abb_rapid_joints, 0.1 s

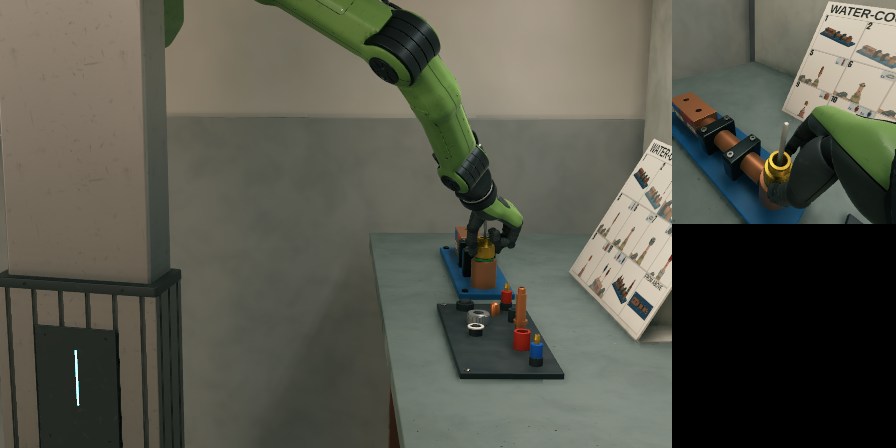R joints -39 61 78 -8 116, 311 -577 85, 35 24 -91, 56 -83 0, 20, tips 15 22 124, 15 71 125, 6 43 74, -10 40 66. Torso joints 914. Base. Camera -1669 -723 560, 95 20 -22, 21 -98 1
MoveAbsJ [-38.7,60.6,77.5,-8.4,116.4], vmax, fine, tool0;
g_MoveTo 19.8;
Set_thumb [15.2,22.2,124.1];
Set_index [15.0,70.6,125.5];
Set_middle [6.0,43.4,73.7];
Set_ring [-9.7,40.1,65.8];
Set_torso [914.4];
Set_base [0.0,0.0,0.0];

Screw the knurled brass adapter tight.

MoveAbsJ [-38.0,59.6,82.8,-21.8,122.4], vmax, fine, tool0;
g_MoveTo 3.6;
Set_thumb [15.2,31.2,122.1];
Set_index [16.0,60.6,122.5];
Set_middle [6.0,43.4,70.7];
Set_ring [-9.7,40.1,62.8];
Set_base [0.0,-0.1,0.0];
